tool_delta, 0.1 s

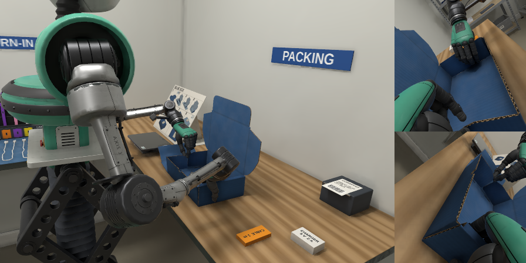R 72 501 854, 20 97 15, -44 -5 90, 9, tips 15 36 122, 21 59 124, 4 60 124, -12 60 121, -27 60 109. L -30 447 1095, 13 97 -18, -63 23 74, 2, tips 14 -36 124, 17 -61 125, 7 -45 65, -10 -43 57, -21 -40 50. Base. Camera 524, 1 30 95, 100 -4 0

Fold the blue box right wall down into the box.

R500499502499500501491t505528487i499481491m501491496r501496498l500499499 L492457484489500503512t501509501i499492500m499502507r500502505l500501507 B500500500
